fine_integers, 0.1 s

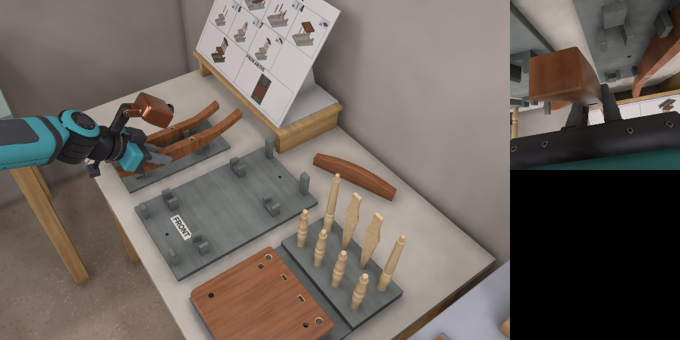R 899 -113 778, 65 -38 -66, 50 86 0, 20. Base. Camera 337 -621 1514, 61 30 -73, 44 -90 0
89859,-11273,77793,6017,22230,-2734,1977,0,0,0

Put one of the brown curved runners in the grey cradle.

87224,-16980,77593,6035,22195,-2754,49,5,0,3
